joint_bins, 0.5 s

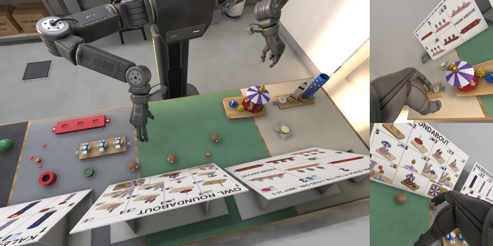R joints 112 68 -119 122 -126 72 -81, 506 -305 121, 8 12 -99, 83 -56 0, 81, tips 12 -11 103, 20 89 104, 5 90 105, -8 34 56, -18 33 50. L joints 149 62 -141 139 71 -75 87, 423 257 201, -2 7 -100, -96 -27 0, 16, tips 13 -19 104, 12 -59 105, 6 -37 62, -9 -34 55, -18 -33 50. Torso joints 633. Base. Camera 848 -308 726, -45 20 -87, 37 93 3

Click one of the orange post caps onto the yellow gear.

128 128 128 128 128 129 128 255 128 128 128 128 128 128 128 128 128 128 128 128 128 128 128 128 129 128 128 128 128 127 52 128 128 128 128 128 128 128 128 128 128 128 128 128 128 128 128 126 94 135
